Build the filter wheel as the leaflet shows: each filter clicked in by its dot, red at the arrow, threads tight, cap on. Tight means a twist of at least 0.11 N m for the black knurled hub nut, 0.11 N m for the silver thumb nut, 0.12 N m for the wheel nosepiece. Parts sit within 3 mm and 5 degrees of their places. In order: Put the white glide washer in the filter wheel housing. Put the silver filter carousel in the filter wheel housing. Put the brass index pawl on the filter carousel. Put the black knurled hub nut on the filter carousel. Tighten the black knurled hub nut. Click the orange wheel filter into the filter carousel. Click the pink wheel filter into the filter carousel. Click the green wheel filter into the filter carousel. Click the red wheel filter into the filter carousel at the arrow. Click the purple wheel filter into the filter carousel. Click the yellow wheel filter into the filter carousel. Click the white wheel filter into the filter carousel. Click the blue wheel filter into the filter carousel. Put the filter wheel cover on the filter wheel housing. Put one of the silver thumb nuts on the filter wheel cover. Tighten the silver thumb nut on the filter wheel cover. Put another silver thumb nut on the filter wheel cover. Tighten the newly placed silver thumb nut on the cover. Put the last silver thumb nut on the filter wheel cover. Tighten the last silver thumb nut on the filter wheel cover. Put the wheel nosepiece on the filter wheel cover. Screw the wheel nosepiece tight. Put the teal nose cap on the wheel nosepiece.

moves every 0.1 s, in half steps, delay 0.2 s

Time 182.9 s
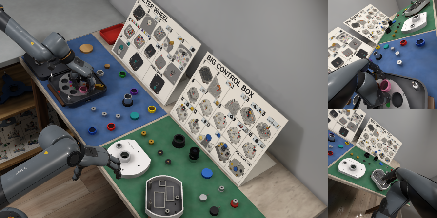C545 R470777452501600499594500534096t517487622i529606623m506607625r482607621e389734377 L440818587499600500400499507021t516479623i526428625m506456565r487458558e335740614

L501482502502500499500i500505500
L500484500t500496500
L500490500t500500501i500501500
Lt500496500i499505499m500500499r500500499
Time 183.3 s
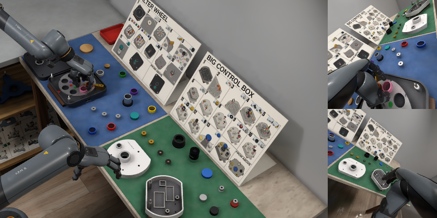C545 R470777452501600499594500534096t517487622i529606623m506607625r482607621e389734377 L440815588499600501400499507015t517476623i525432625m506457574r487460566e334739614

Lt500498500i500502500m500499500r500500501
Lt500497499i500503499m500500499r500499500
Lt500499500i500500501m500500501r500500501
Lt500497500i500503500
hold
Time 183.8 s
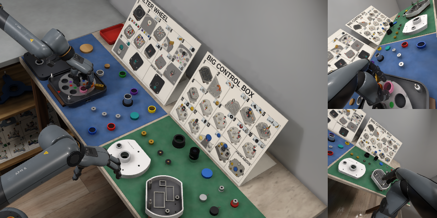C545 R470777452501600499594500534096t517487622i529606623m506607625r482607621e389734377 L441814588499600501400499507010t517472623i525435625m506456575r487460567e334739614

Lt500496500i500505500
Lt500501500i500499500
Lt500496499i500504499m500500499r500500499
Lt500499500i500501500m500500499
Li500501500
Lt500496499i499504499m500500499r500500499
Lt501490498i499510497m500500497r500500497
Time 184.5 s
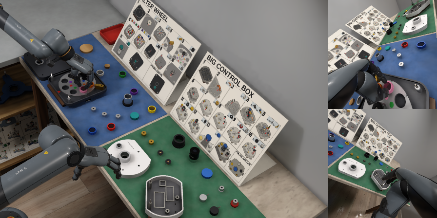C545 R470777452501600499594500534096t517487622i529606623m506607625r482607621e389734377 L441814588499600501400499507003t517468623i525440624m506456574r487460566e334739614

Lt501490497
Lt500504501i501496501m500500502r500500502
Lt499506502
Lt499506502i500494502
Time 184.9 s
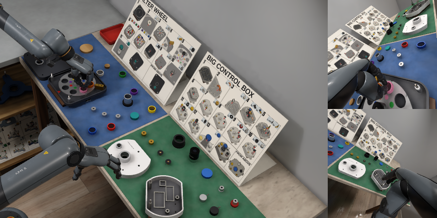C545 R470777452501600499594500534096t517487622i529606623m506607625r482607621e389734377 L441814588499600501400499507000t518460621i524448622m506456572r487460564e334739614

hold
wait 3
L500502500
L500504500
L500504500
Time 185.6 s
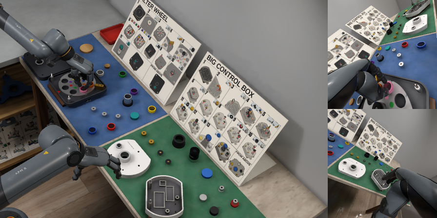C545 R470777452501600499594500534096t517487622i529606623m506607625r482607621e389734377 L441814588499600501400499507002t517467624i525441625m506456575r487460567e334739614

L500504500
L500506500
hold
L500504500
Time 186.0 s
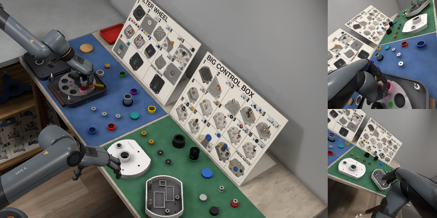C545 R470777452501600499594500534096t517487622i529606623m506607625r482607621e389734377 L441815588499600501400499507002t517467624i525441625m506456575r487460567e334739614

L500504500
L500506500
hold
L498508501i500499501
